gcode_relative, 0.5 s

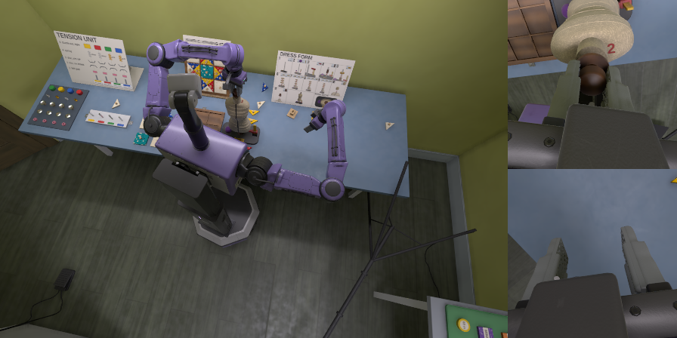R 440 -353 243, 8 33 -94, 97 -25 0, 57. L 362 9 393, 0 0 -100, -6 -100 0, 26. Base. Camera -265 -390 1331, 32 16 -93, 44 -90 -1

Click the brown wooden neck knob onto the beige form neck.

T2 G91 G1 X-0.7 Y0.1 Z-8.7 A0.0 B0.0 C0.0 S16.4
